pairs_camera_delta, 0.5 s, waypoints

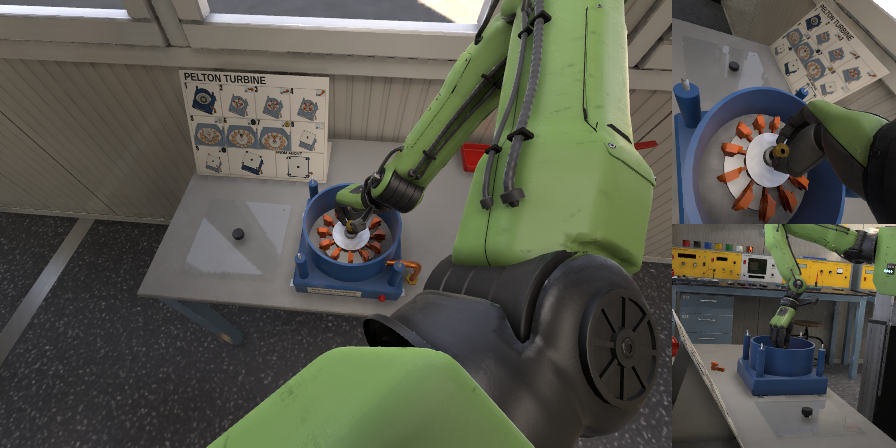R 37 1 677, 6 60 80, -61 -62 50, 18, tips 16 29 124, 24 63 125, 6 62 125, -10 40 63. Base. Head -37 57. Camera 707, 0 -54 -84

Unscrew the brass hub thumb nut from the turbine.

position x=+1 y=+0 z=-1 rotation rx=+1.1 ry=-13.5 rz=-13.2 grip=-16 thumb thumb_x=-1 thumb_y=+16 thumb_z=-5 index index_x=-1 index_y=-9 index_z=-3 middle middle_x=+0 middle_y=-9 middle_z=-4 ring ring_x=+0 ring_y=+1 ring_z=-5 | base forward=+0 left=+0 turn_left=+0.0
